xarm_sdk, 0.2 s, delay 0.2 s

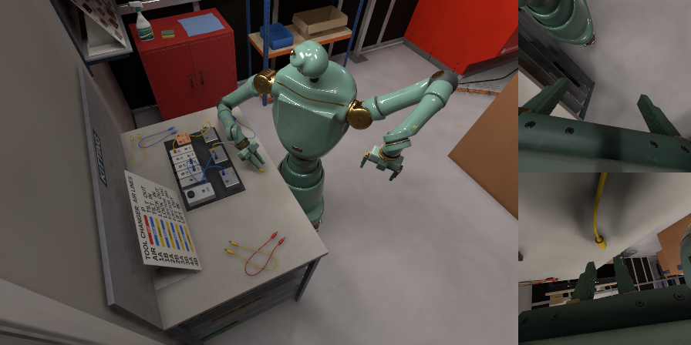R 345 -116 902, 5 75 -66, -100 6 -1, 28. L 284 392 1118, -14 -3 -99, 1 100 -3, 110. Base. Camera 1112 326 2020, -52 -30 -80, -51 86 0
right.set_servo_cartesian([344.6, -115.5, 901.6, -179.2, 49.0, -92.8])
right.set_gripper_position(215)
left.set_servo_cartesian([283.7, 392.0, 1118.1, -178.3, -7.9, 179.2])
left.set_gripper_position(850)
base.move(0.0, 0.0, 0.0)

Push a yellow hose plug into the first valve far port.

right.set_servo_cartesian([344.0, -117.2, 870.4, -179.2, 49.0, -89.8])
left.set_servo_cartesian([283.9, 392.0, 1118.0, -178.3, -7.9, 179.2])
